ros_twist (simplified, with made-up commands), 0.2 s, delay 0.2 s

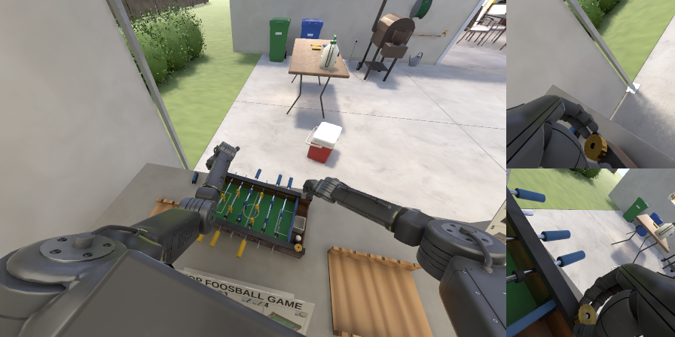R 604 -45 100, 0 0 -100, 93 38 0, 18, tips 13 23 104, 20 52 106, 5 54 105, -8 36 47, -18 35 43. L 590 404 101, 1 -2 -100, -20 -98 2, 38, tips 13 -14 104, 20 -65 105, 6 -65 105, -8 -34 55, -18 -33 49. Base. Camera 128 30 747, 62 24 -75, 36 -93 0

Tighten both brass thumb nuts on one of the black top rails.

right_twist: {linear: {x: 0.000, y: 0.000, z: 0.000}, angular: {x: 0.00, y: 0.00, z: 0.00}}
right_gripper: {position: 0.003}
right_thumb: {thumb_x: 0.000, thumb_y: 0.000, thumb_z: 0.000}
right_index: {index_x: 0.000, index_y: 0.000, index_z: 0.000}
right_middle: {middle_x: 0.000, middle_y: 0.000, middle_z: 0.000}
right_ring: {ring_x: 0.000, ring_y: 0.000, ring_z: 0.000}
right_little: {little_x: 0.000, little_y: 0.000, little_z: 0.000}
left_twist: {linear: {x: 0.000, y: 0.000, z: 0.000}, angular: {x: 0.00, y: 0.00, z: 0.00}}
left_gripper: {position: 0.038}
left_thumb: {thumb_x: 0.000, thumb_y: 0.000, thumb_z: 0.000}
left_index: {index_x: 0.000, index_y: 0.000, index_z: 0.000}
left_middle: {middle_x: 0.000, middle_y: 0.000, middle_z: 0.000}
left_ring: {ring_x: 0.000, ring_y: 0.000, ring_z: 0.000}
left_little: {little_x: 0.000, little_y: 0.000, little_z: 0.000}
cmd_vel: {linear: {x: 0.000, y: 0.000}, angular: {z: 0.00}}
